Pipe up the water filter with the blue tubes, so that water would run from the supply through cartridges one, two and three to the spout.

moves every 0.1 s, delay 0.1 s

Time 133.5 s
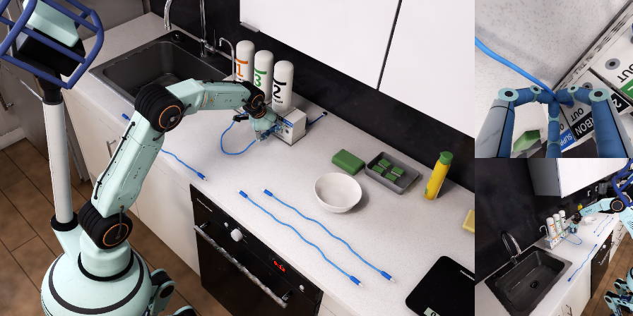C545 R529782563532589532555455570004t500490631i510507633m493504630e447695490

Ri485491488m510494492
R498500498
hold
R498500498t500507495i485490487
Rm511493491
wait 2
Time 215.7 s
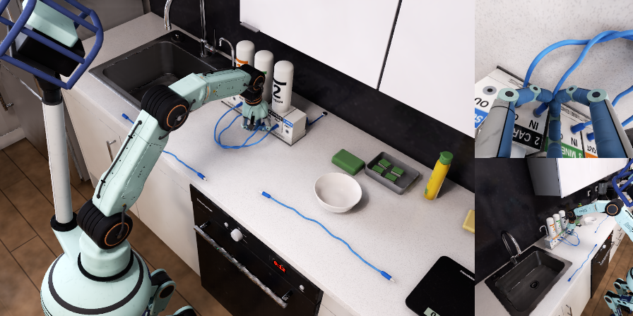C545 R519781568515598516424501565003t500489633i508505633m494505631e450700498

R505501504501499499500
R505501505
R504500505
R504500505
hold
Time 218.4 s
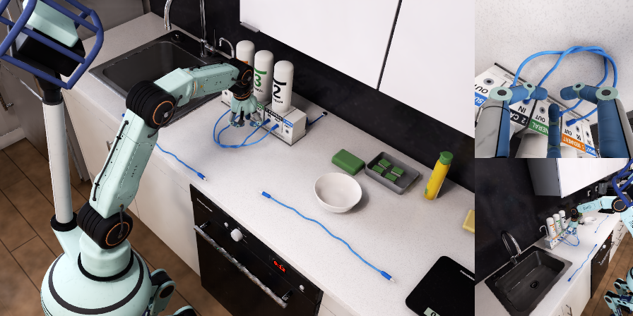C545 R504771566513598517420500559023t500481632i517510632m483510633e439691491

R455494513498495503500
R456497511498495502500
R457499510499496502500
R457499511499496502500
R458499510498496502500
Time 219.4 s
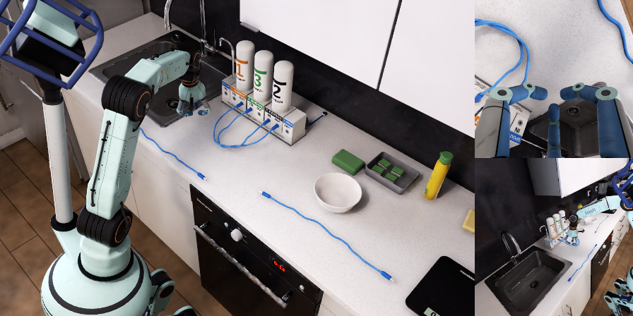C545 R457769578504599512411498546022t500481632i517510632m483510633e426686490

R459505511498496502500
R458505512498496502500
R460505512499497502500
R461504510499497502500
R462504510499496502500
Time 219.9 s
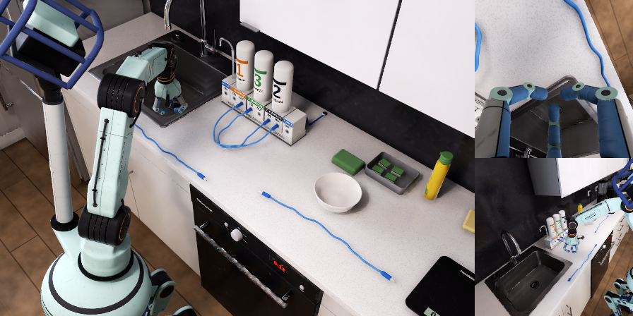C545 R435772584501600510408497540022t500481632i517510632m483510633e422687495

R461504511499496502500
R462505510499496502500
R463506508499496502500
R463511507498497502500
R464516508498497502500
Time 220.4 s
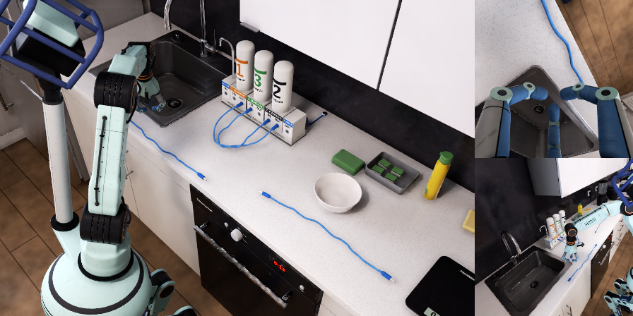C545 R415774589498600507406495533022t500481632i517510632m483510633e417689502

R468520508499497501500
R473521507500497501500
R479518505500498501500
R485513504500499501500
R492506502
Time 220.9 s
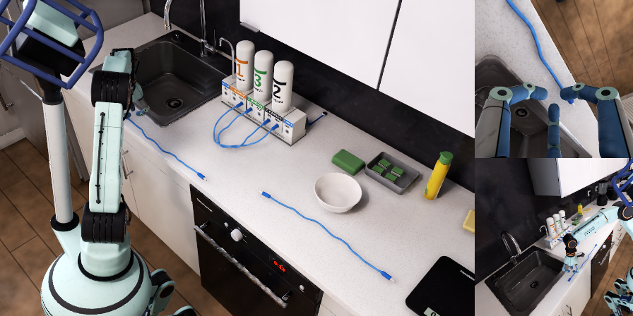C545 R400784593496600505405495529022t500481632i517510632m483510633e413693509

hold
hold
hold
R500502501
R499504501
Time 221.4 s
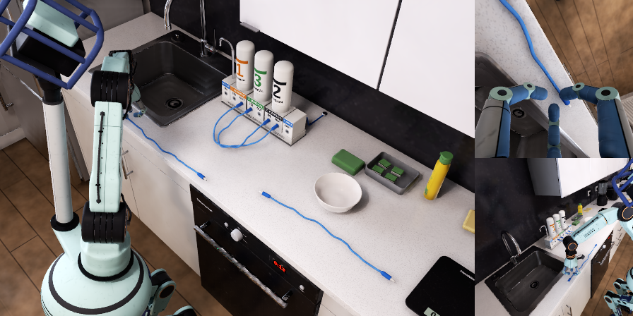C545 R398785593495600505404494529022t500481632i517510632m483510633e412693509

R500507501500499500500
R500508500
R501510500
R501511499499499500500
R501511499
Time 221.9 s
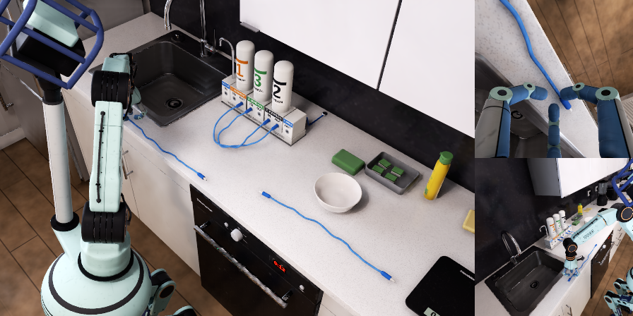C545 R399790593495600505404494528022t500481632i517510632m483510633e412695511

R500510500
R500507500
R500505500
hold
hold
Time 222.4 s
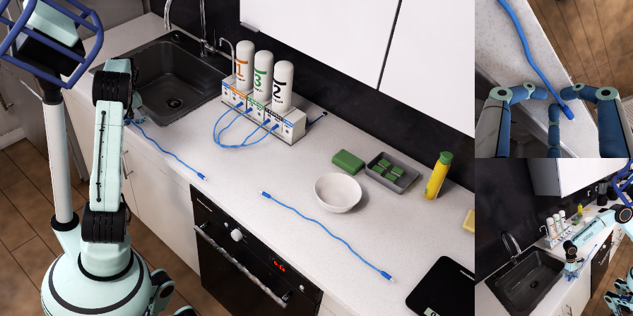C545 R399794593495600504404494527022t500481632i517510632m483510633e412696512

hold
Rt500504501i496497500m504497500
hold
Rt500504500i496497500m505497500
Rt500504500i496498500m505497500
Rt500504500i496498500m505498500
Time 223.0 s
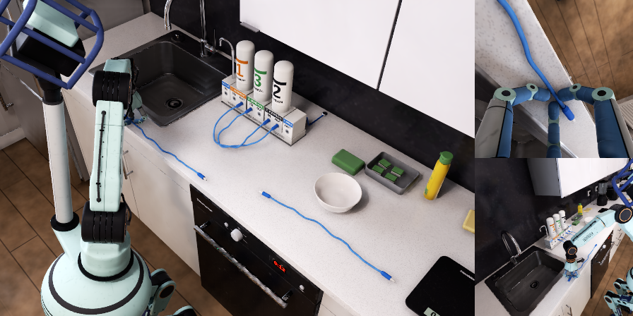C545 R399794593495600504404494527012t500486632i512507633m488506633e412696512

Rt500504500i496498500m505497500
Rt500504500i495498500m505497499
Rt500504500i495498499m506497499
Rt500505500i494497499m502499499
Rt500501499i498499498m502499498
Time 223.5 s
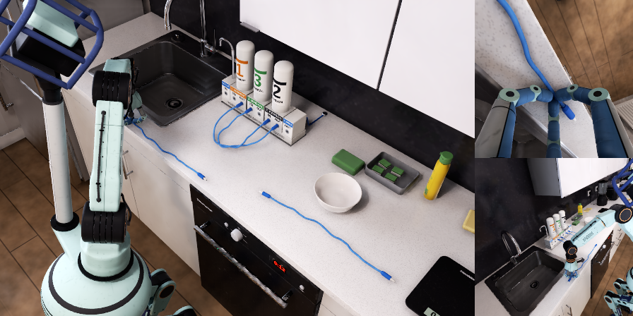C545 R399793593495600504404494527006t500490634i510505634m491505635e412695512

Rt500503497i494497496m506497496
Rt500505496i492496494m509496494
Ri492496495
Rm508496495
hold
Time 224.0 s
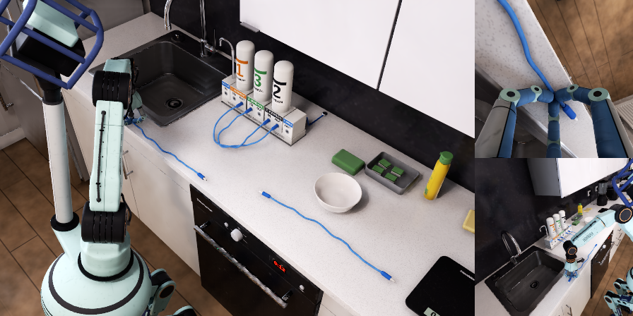C545 R399794593495600504404494527005t500491633i510505634m491505634e412695512

hold
hold
hold
hold
R501498501
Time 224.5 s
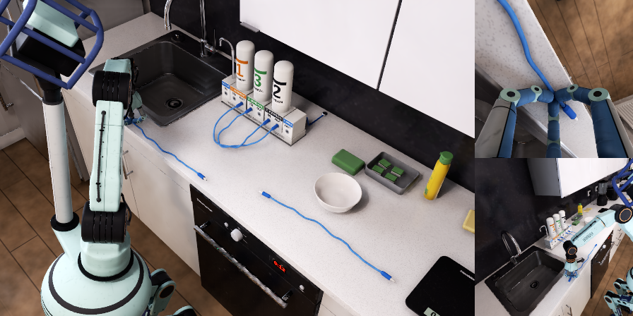C545 R399794593495600504404494527004t500491633i510505634m492504634e412695512

R501496502
R502493502
R502491501
R503490502
R503490502
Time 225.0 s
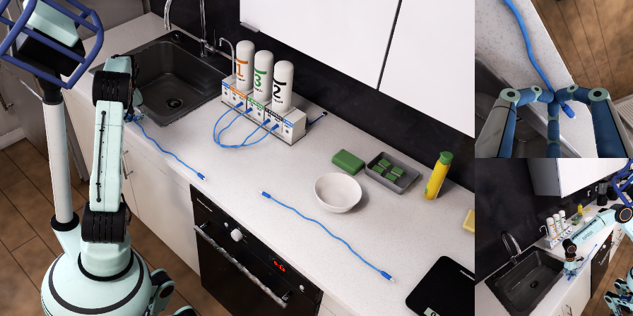C545 R400790594495600505404494527004t500491633i510505634m492504634e413695511

R502494501
R501498501
hold
hold
hold
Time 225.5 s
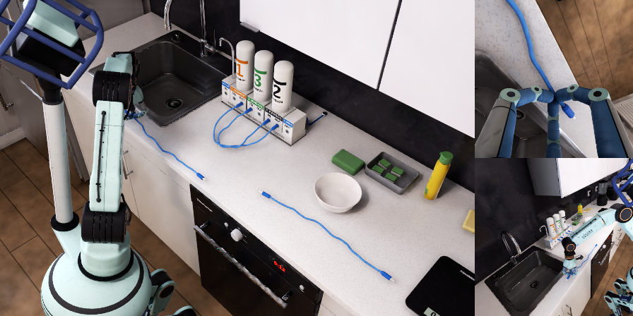C545 R400788595495600504404494527004t500491633i510505634m492504634e413695511

R506498502i491495494m508496494
R513495505500501500500t500508495i487493491m512494491
R521493507500503500500t500511492i484491487m515492487
R526491509501504500500
R530489510501504500500
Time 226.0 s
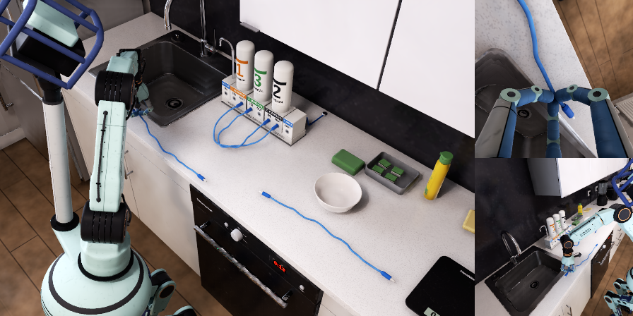C545 R408785597495600505405494531003t500491633i510505634m492503633e416696512

R532488510500504500500
R532490510500506500500
R531493509500508500500
R530496507500511500500
R529497506501515500500
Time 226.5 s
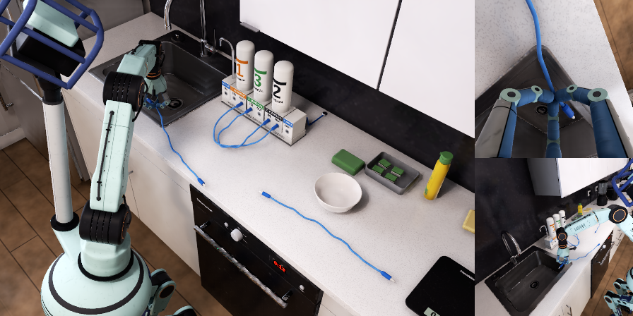C545 R425781602495600506410493543003t500491633i510505634m492503633e421699514

R529496505501517500500
R528497504500517500500
R528498504500517500500
R528498503501517500500
R526497502501516500500
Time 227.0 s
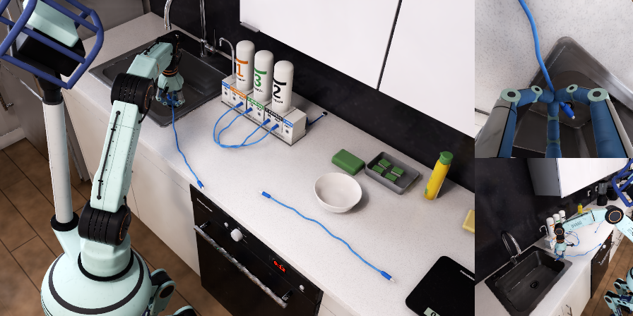C545 R441779604497600508428492569003t500491633i510505634m492503633e426701515

R523498501501516500500
R521500501500517500500
R518500500500517500500
R516500500501517499500
R515501499501516499500
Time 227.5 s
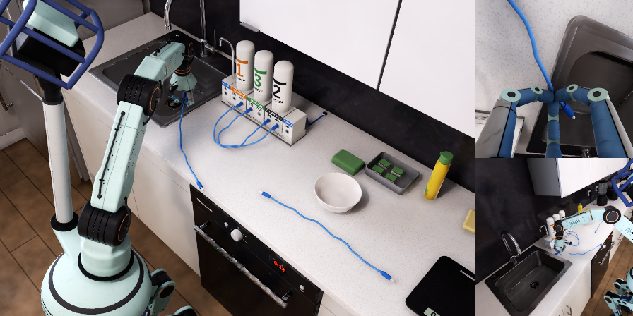C545 R452779604500600510453491588003t500491633i510505633m492503633e430703515

R514500499501516500500
R513500499500517500500
R512500499500517500500
R511501499501516500500
R511501498501516499500
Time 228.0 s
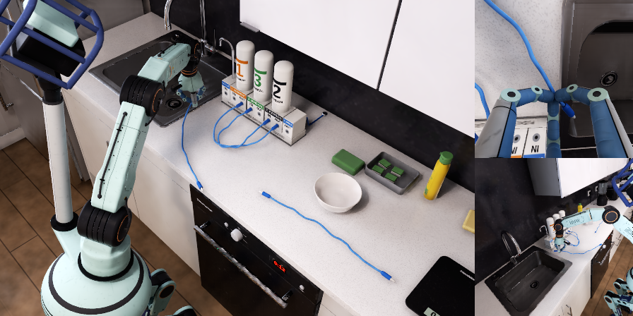C545 R459779604503599510482491598003t500491633i510505634m492503633e432703515

R511501498501517499500
R512501499500517500500
R513501500500516500500
R514501500501516500500
R515501500501517500500
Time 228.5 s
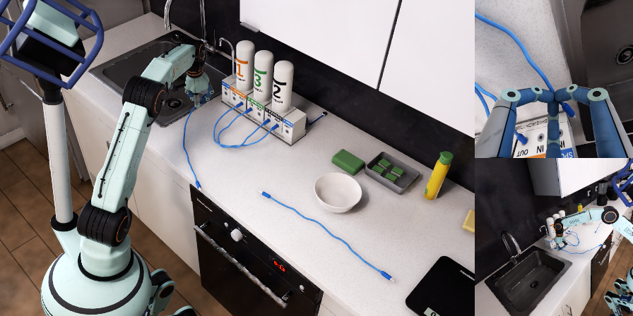C545 R466780603506599510513490599003t500491633i510505633m492503633e434705516

R516503501501515500500
R517505502500513499500
R514505502500511499500
R510503502500508500500
R505501501500504500500
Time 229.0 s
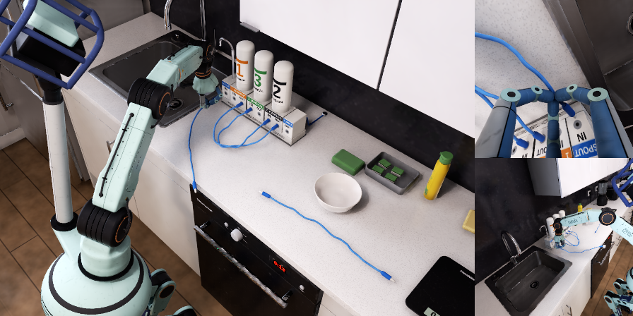C545 R474782604509599508535489593003t500491633i510504634m492503633e436709518

R502500500
hold
hold
R502500502
R503500503501501499500
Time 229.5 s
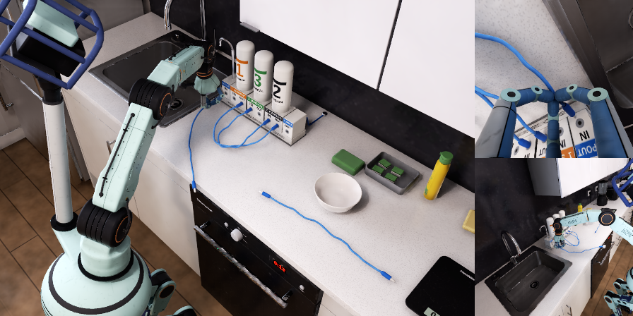C545 R474782604509599508536489593003t500491633i510505634m492503633e437709519

R504500503
R504500502501501499500
R504500503
R504500503501501499500
R504500503
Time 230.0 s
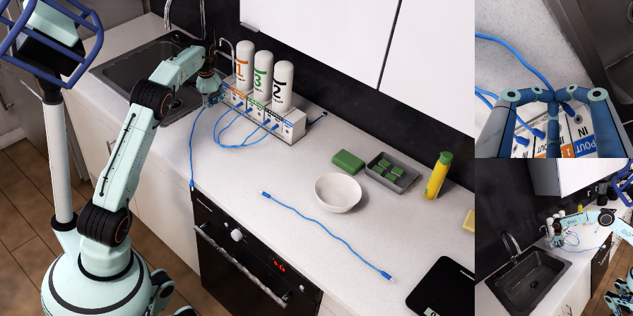C545 R476781606511599510538487592003t500491633i510504634m492503633e437710519

R503500503
hold
hold
hold
hold
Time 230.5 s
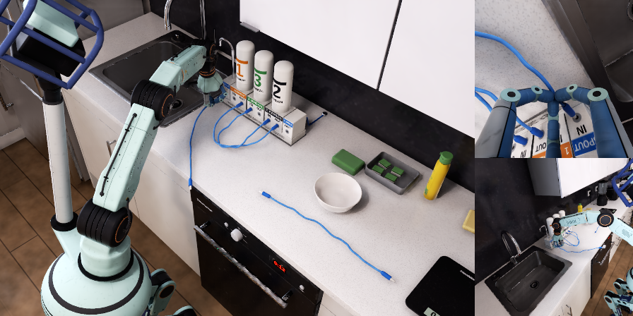C545 R477781606511599510538486591003t500491633i510504634m492503633e438711520

R500500501
R501500502
R501500503
hold
R501501502
hold
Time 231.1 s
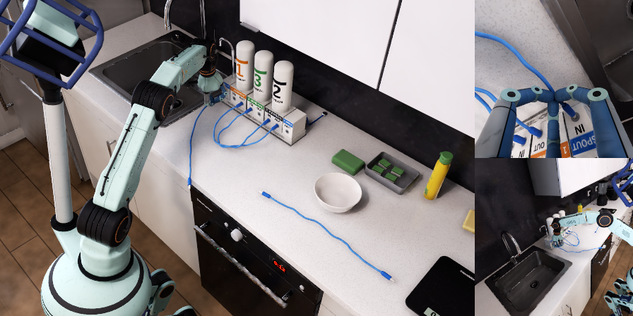C545 R478781607511599510538486591003t500491633i510504634m492503633e438712521

R501501502501501499500
R502500502
R502500502501501499500
R503500502502502499500
R503500503502502498500
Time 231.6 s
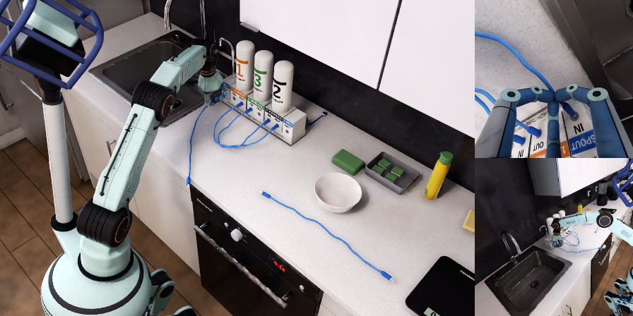C545 R478782608513599511539485591003t500491633i510504633m493503633e438712521

R503500503502501498500
R502500503501501499500m514493489
hold
Ri483493488
hold
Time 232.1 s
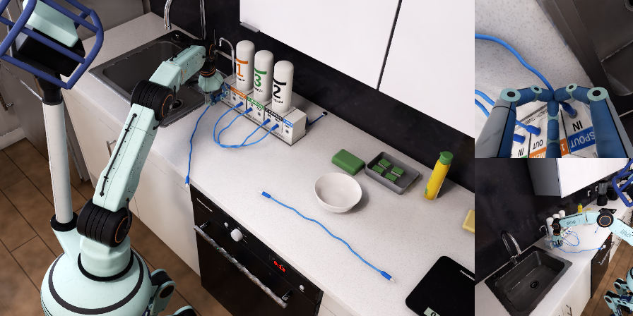C545 R479782609515598513541482590003t500490634i511503633m494502632e437712521

hold
R500500500499502502500
R500499500497504503500
R501499500496505504500
R500498500495506505500
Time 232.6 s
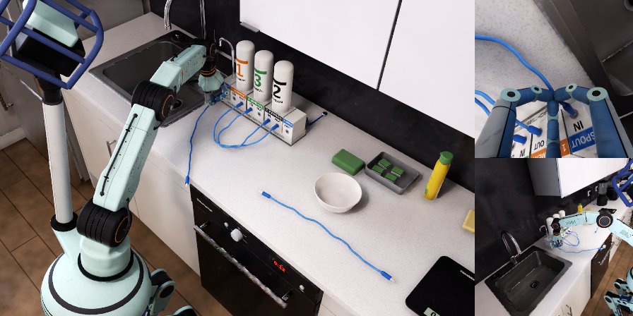C545 R479781609512599510544486589002t500490634i510503633m493502632e438715523

R501498499495506505500
R501498500495505505500
R500499500496504504500
R500500500497504503500
hold
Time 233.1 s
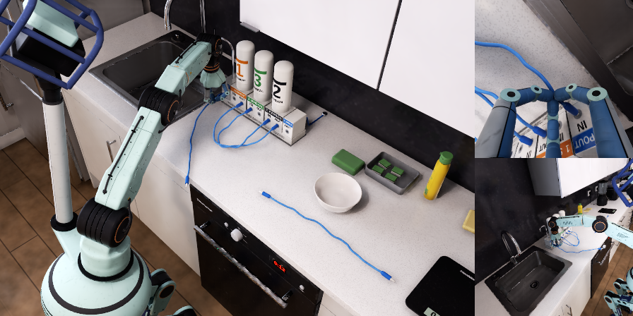C545 R478780608505600501553496585002t500490634i510503633m493502632e441724528

hold
hold
R500498501
R500497501
R499496502
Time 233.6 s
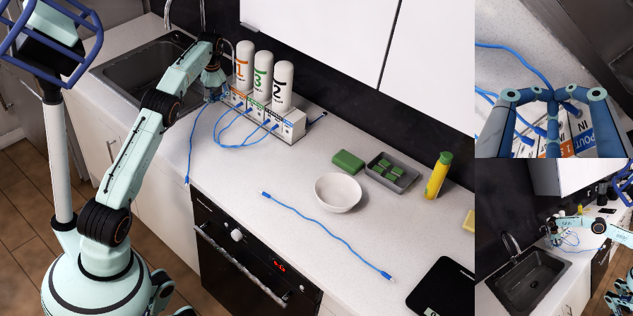C545 R478780608504600500554498584002t500490634i510503633m493502632e441725529

R498495502
R498495502
R498495502
R499497501
Rm515493488
